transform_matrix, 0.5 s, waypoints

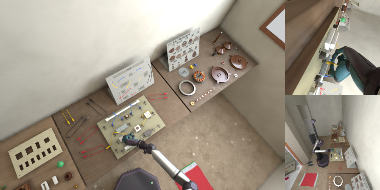R 557 -36 55, 91 13 -39, -12 99 6, 1, tips 18 35 106, 21 56 108, 7 45 63, -10 43 56, -22 41 51. Base. Camera 355 14 1323, 35 -20 -91, -31 -95 9
matrix: -0.392 -0.115 0.913 0.557 0.010 0.991 0.130 -0.036 -0.920 0.060 -0.388 0.055; gripper: 0.001; thumb: 0.018 0.035 0.106; index: 0.021 0.056 0.108; middle: 0.007 0.045 0.063; ring: -0.010 0.043 0.056; little: -0.022 0.041 0.051
base: 0.000 0.000 0.000

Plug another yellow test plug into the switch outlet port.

matrix: -0.393 -0.114 0.912 0.557 0.010 0.992 0.128 -0.037 -0.920 0.059 -0.388 0.049; gripper: 0.000; thumb: 0.021 0.054 0.095; index: 0.023 0.038 0.095; little: -0.022 0.041 0.050
